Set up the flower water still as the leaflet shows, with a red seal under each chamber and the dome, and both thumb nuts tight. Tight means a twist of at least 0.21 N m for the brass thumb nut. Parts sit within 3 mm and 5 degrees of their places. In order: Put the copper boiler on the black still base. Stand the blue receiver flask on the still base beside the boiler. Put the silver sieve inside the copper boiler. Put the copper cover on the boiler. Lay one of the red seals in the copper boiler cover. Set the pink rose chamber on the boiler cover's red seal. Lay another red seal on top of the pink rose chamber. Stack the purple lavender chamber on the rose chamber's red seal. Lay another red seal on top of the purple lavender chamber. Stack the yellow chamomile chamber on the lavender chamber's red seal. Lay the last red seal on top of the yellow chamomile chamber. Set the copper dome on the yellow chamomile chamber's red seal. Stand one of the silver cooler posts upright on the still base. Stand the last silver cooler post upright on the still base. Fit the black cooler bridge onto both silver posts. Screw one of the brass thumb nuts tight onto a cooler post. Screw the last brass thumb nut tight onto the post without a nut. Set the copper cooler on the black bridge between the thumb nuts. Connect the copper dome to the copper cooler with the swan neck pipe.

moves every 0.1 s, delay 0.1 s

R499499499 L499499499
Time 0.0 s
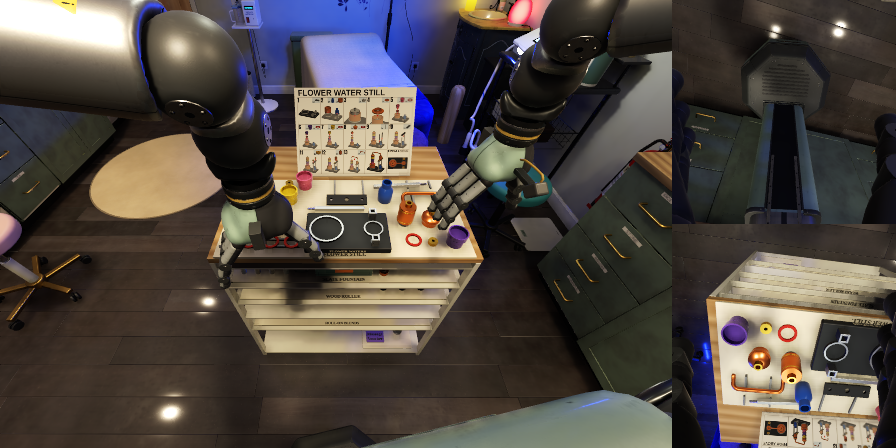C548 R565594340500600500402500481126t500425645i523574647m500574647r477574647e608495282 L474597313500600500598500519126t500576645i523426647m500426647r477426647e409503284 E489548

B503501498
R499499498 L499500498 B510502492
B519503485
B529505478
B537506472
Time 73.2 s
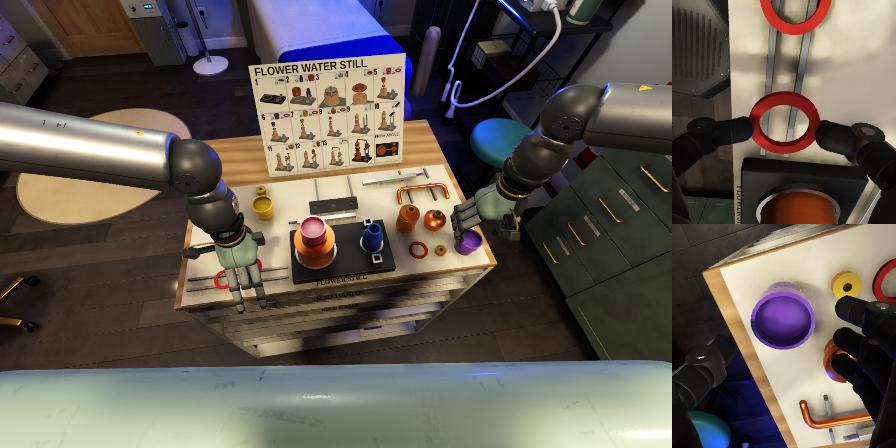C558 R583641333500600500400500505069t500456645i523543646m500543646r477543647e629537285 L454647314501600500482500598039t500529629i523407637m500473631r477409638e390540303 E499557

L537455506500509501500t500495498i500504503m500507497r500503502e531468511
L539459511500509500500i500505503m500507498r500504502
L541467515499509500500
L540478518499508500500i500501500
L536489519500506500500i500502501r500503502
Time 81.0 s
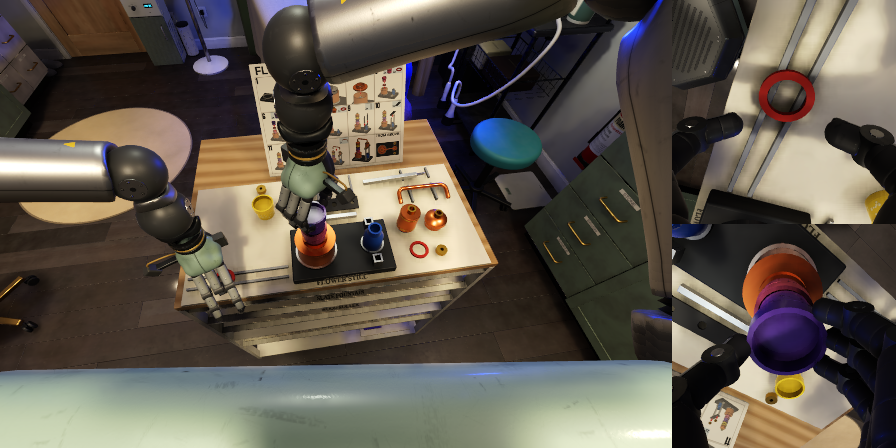C558 R489614328498600498435497424049t500468644i523528646m500535647r477528646e558514314 L434650310500600500455500589054t500536633i523401632m500465635r477398629e374543287 E499557

R501504498
R501504498
R501504498
R501502498
R501501499
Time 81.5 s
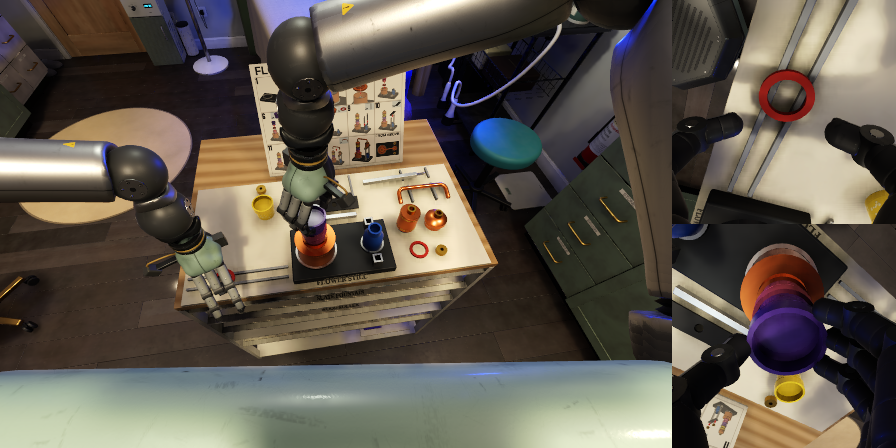C558 R489617328498600498435497424049t500468644i523528646m500535647r477528646e558516315 L434650310500600500455500589054t500536633i523401632m500465635r477398629e374543287 E499557

hold
hold
R501499499
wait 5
R501499499
hold
hold
R501500499t500508499i500498500m500492499r500498500 L500505500
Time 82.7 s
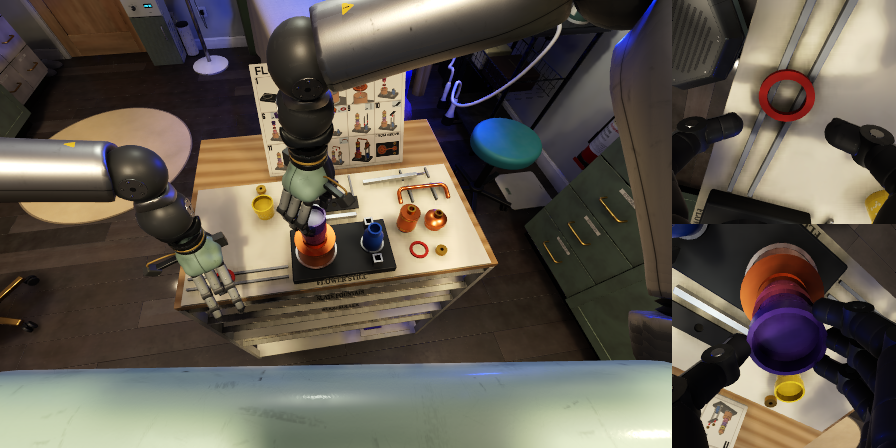C558 R489617328498600498435497424049t500468644i523528646m500535647r477528646e558516315 L434650310500600500455500589054t500536633i523401632m500465635r477398629e374543287 E499557

R501501499t500499500i500499500m500499500r500499500 L499512501
Ri500501500m500501500r500501500 L500517501
R501500499 L501518500
R501493498t500499500i500502500m500501500r500502500 L502515500
R502485498m500501500 L502510500t500498498i500496497m500501498
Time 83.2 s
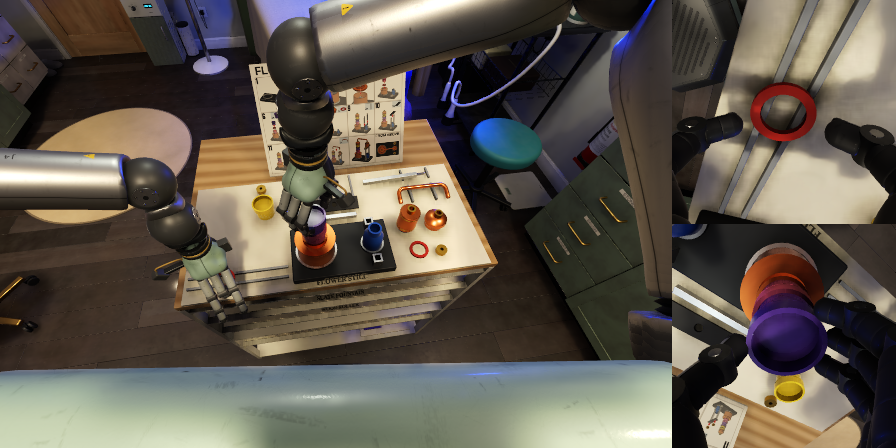C558 R489617328498600498435497424053t500466645i523529646m500537647r477529646e558516315 L434658311500600500455500589054t500536633i523401632m500465635r477398629e375546289 E499557

R506482500500499500500t500495500i500505500m500505500r500505500 L502506499t500495496m500505496
R513485501500497500500t500492500i500511500m500508499r500510500 Le500506501
R529491504501494500500t500491500i500512500m500508499r500511500 L501500499m500504498
R546498506501491500500m500504499r500509500 Lt500498499m500503499
R556506504500489500500e544498493 Lm500505500
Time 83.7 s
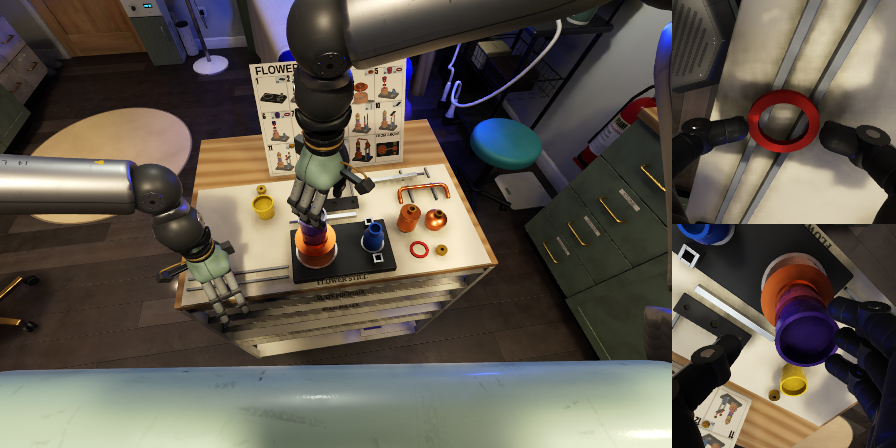C558 R498610330498600499440498420067t500459645i523539646m500544647r477539646e565512313 L435660311501600500455500589044t500532629i523397629m500470631r477398629e376549290 E499557

R558514499500488499500m500498500e543502492 Lt500498501m500505500
R556521495501488499500e541507492 Lt500496501m500505500
R551527494501489499500 Lt500496500m500502499
R551532496501490499500 Lt500494499i500503503m500505498r500503503
R550535498501492499500 Lt500494498i500506505m500507497r500506505
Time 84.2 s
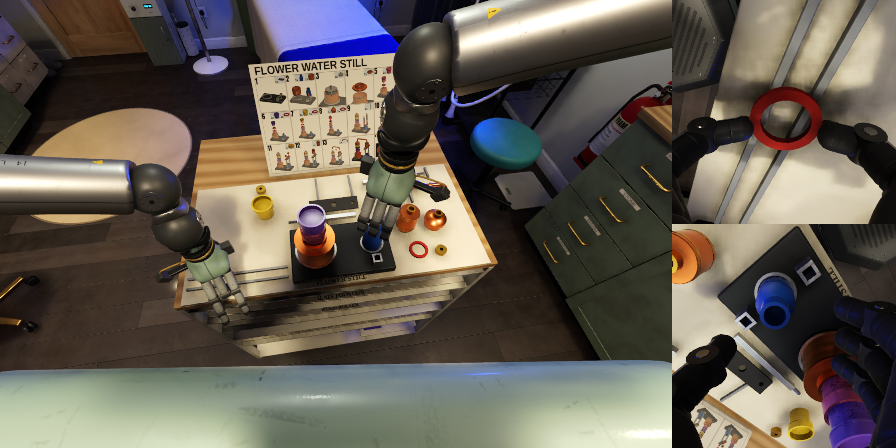C558 R530623329499600499461499408069t500457645i523542646m500543646r477542646e593516308 L434660311501600500455500589041t500531630i523398629m500472631r477398630e375549290 E499557

R548536500500494499500 Li500506505
R545535502500495500500e533529492 L500499498i500506505r500506505
R536530503501496500500e527528493 L500494498i500506505r500506505
R526524502e519524495 L502488499i500506505r500507505
R516515501500499499500e511519498 L507482504500503500500i500507505
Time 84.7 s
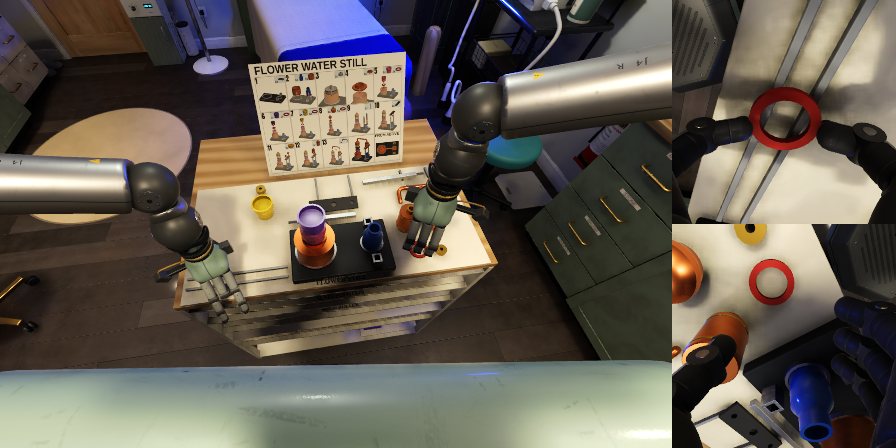C558 R549639330499600500469500405069t500456645i523542646m500543646r477542646e607528304 L434658311500600500455500589041t500530630i523405636m500472631r477406636e374549289 E499557

R509509500e507514499 L514477510500506500500
L524468517500509500500r500505503
R501501500501500500500 L531461520500510501500i500502501r500506503
R501499499 L535454521500511501500
L535452519500511500500i500502501r500505502e528468518
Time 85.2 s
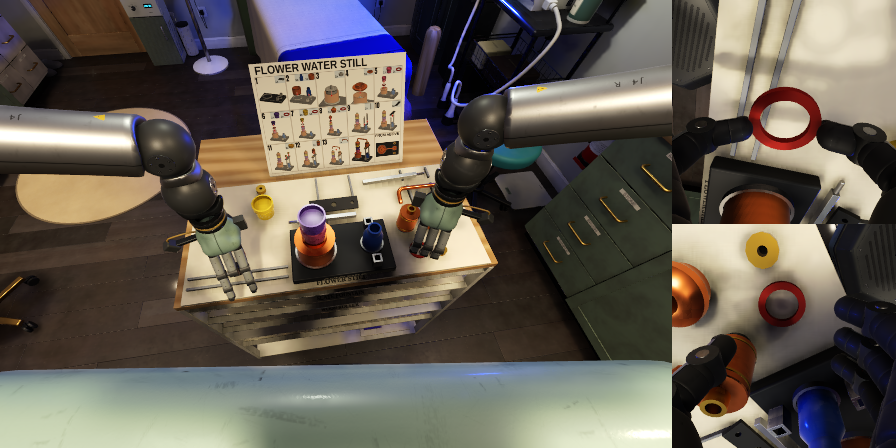C558 R553643331500600500469500405069t500456645i523542646m500543646r477542646e611534303 L446642319500600500468500595041t500530630i523412640m500472631r477415642e382540296 E499557

L536451517500511500500i500504502r500505502e532459515
L537453514500511500500r500505503e536459513
L542458510500512500500i500504502r500504502e538468513
L547464507500512500500i500504502e542469512
L549474503500511500500e547471510
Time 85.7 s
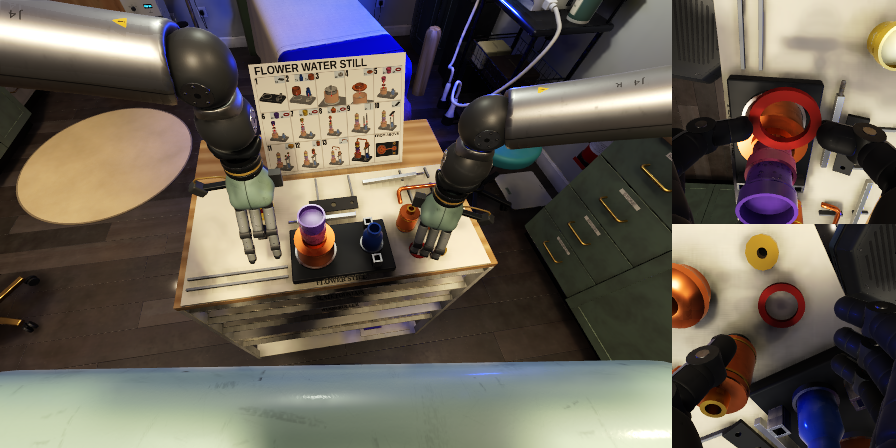C558 R553643330500600500469500405069t500456645i523542646m500543646r477542646e611534303 L469616327500600500491500600041t500530630i523417643m500472631r477422645e404518305 E499557

L547482500500510500500i500504502e545481510
L539493498500509500500e536494510
L527503498500506499500e525501509
L513509499500503499500
L504510500
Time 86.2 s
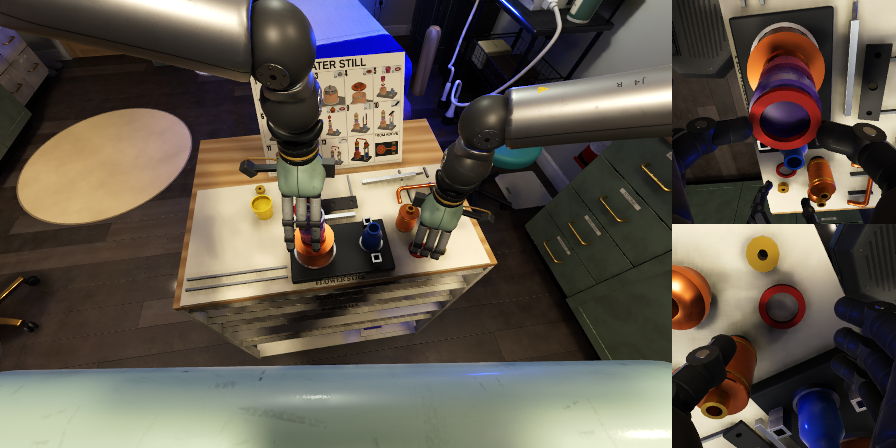C558 R553643330500600500469500405069t500456645i523542646m500543646r477542646e610534303 L487613327500600500504500600041t500530630i523420645m500472631r477422645e420513309 E499557

L499507499
hold
hold
hold
hold
hold
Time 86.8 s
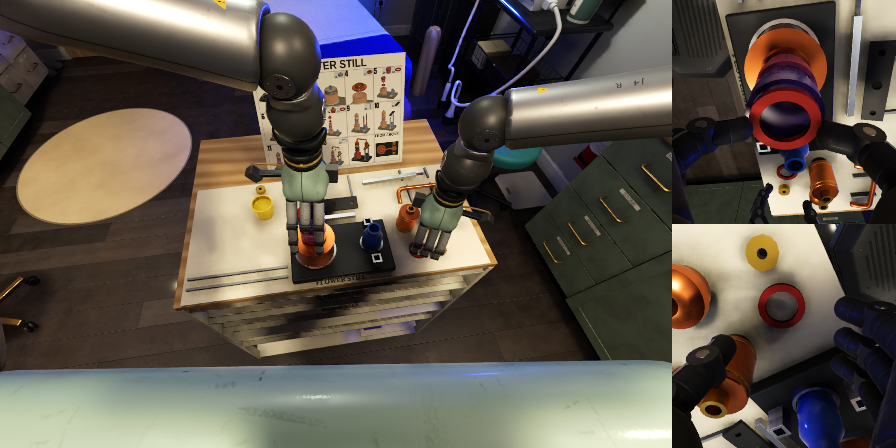C558 R553643330500600500469500405069t500456645i523542646m500543646r477542646e610534303 L488616327500600500505500600041t500530630i523420645m500472631r477422645e421514310 E499557

R498499500
R496499499 L497499499
hold
hold
hold
hold
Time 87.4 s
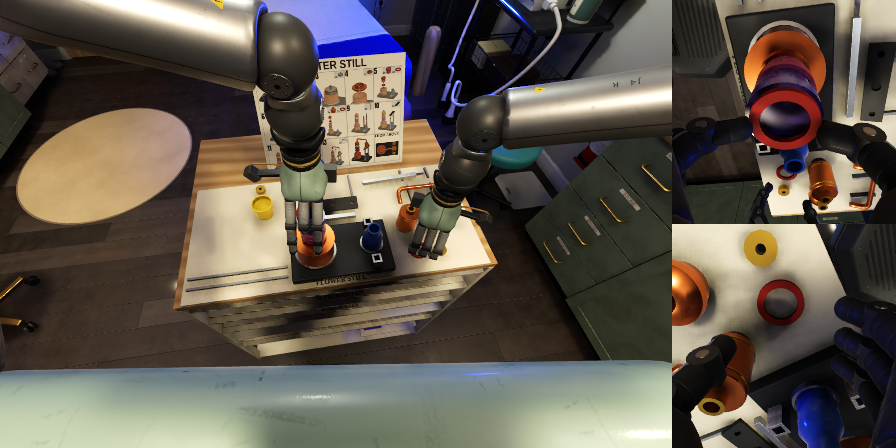C558 R552643330500600500469500405069t500456645i523542646m500543646r477542646e610534303 L487615327500600500505500600041t500530630i523420645m500472631r477422645e421514310 E499557

L501500499500501499500
L502502499499500498500
L502503499499500498500
L501503499
L500504499500500499500
L500504499
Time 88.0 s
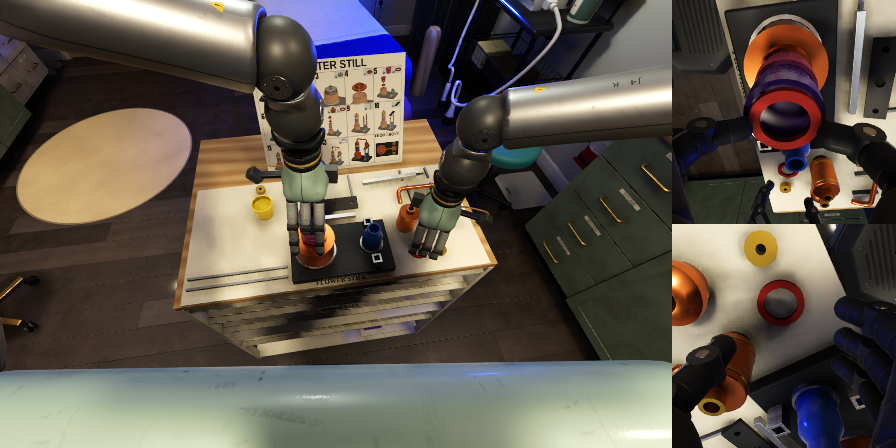C558 R552643330500600500469500405069t500456645i523542646m500543646r477542646e610534303 L488617327502600499505501600041t500530630i523420645m500472631r477422645e420516310 E499557

hold
Lt500494497i500501500m500506498
L499500498
hold
hold
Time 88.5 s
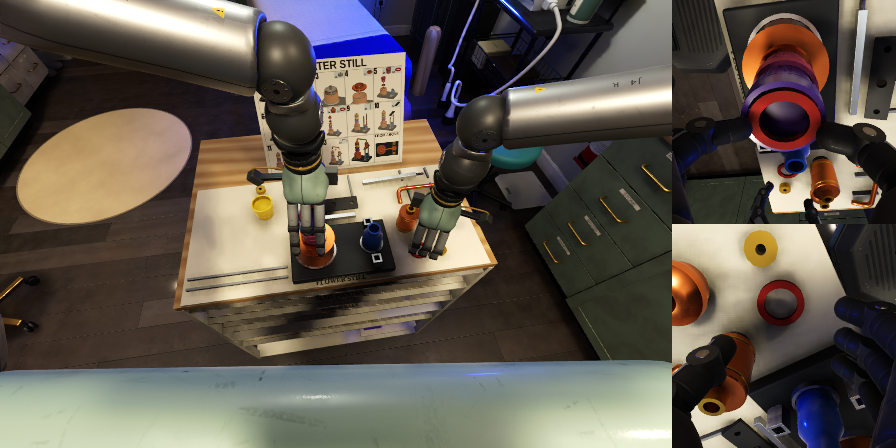C558 R552643330500600500469500405069t500456645i523542646m500543646r477542646e610534303 L488618327503600499505501600041t500530629i523422645m500472631r477422645e420517311 E499557

Lt500495498i500501500
Lt500498499m500503499
Lt500501500i500499500m500501500
Li500499500m500499500
Lt500501500
Lt500502500m500498500
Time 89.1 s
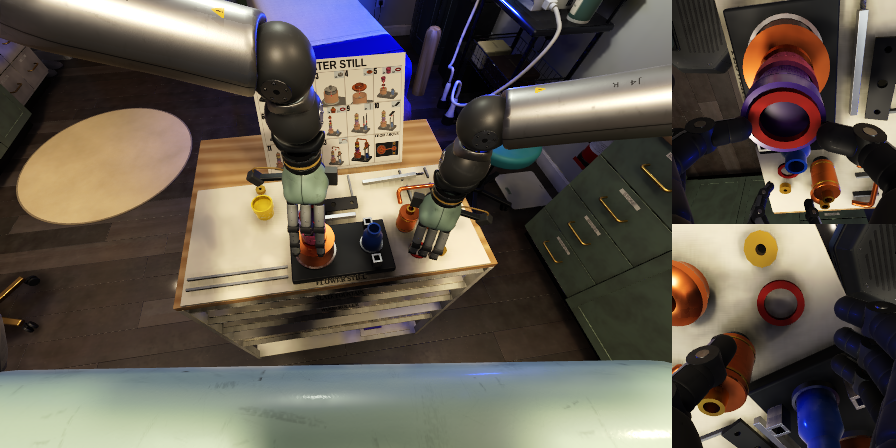C558 R552643330500600500469500405069t500456645i523542646m500543646r477542646e610534303 L488618327503600499505501600041t500530629i523421645m500472631r477422645e420517311 E499557

Lm500497500
Lt500503500m500495500
hold
Lm500495501
hold
